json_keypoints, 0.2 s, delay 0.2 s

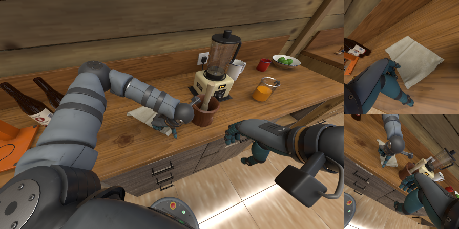R 319 -72 186, 0 0 -100, 71 71 0, 44, tips 15 18 124, 21 76 125, 4 76 125, -12 77 122, -27 79 109. L 382 187 34, -1 -3 -100, -28 -96 3, 71, tips 15 11 123, 16 -105 124, 6 -44 80, -10 -40 66, -21 -39 59. Camera 125 33 488, 59 28 -76, 43 -90 0
{"right": {"points": [318.7, -72.4, 305.6, 296.3, -94.9, 185.6, 341.2, -49.9, 185.6], "thumb": [15.2, 17.7, 123.8], "index": [21.0, 76.0, 125.2], "middle": [4.0, 76.4, 125.1], "ring": [-12.4, 77.3, 121.8], "little": [-27.4, 78.8, 109.2]}, "left": {"points": [382.7, 191.1, 153.8, 368.9, 143.7, 35.4, 394.3, 230.6, 32.3], "thumb": [14.8, 11.2, 123.3], "index": [15.9, -104.6, 124.2], "middle": [6.0, -44.2, 79.7], "ring": [-9.8, -40.4, 66.1], "little": [-21.4, -38.7, 59.2]}}

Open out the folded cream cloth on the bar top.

{"right": {"points": [318.7, -72.5, 305.6, 296.3, -95.2, 185.6, 341.4, -50.0, 185.6], "thumb": [15.3, 17.4, 123.9], "middle": [4.1, 76.6, 125.2], "ring": [-12.5, 77.1, 121.7], "little": [-27.3, 78.6, 109.3]}, "left": {"points": [383.0, 196.4, 156.5, 371.6, 154.6, 37.9, 393.5, 229.8, 35.2], "thumb": [14.8, -0.2, 123.9], "index": [14.4, -96.5, 125.1], "middle": [6.0, -43.7, 74.5], "ring": [-9.8, -40.4, 66.2], "little": [-21.4, -38.9, 59.3]}}
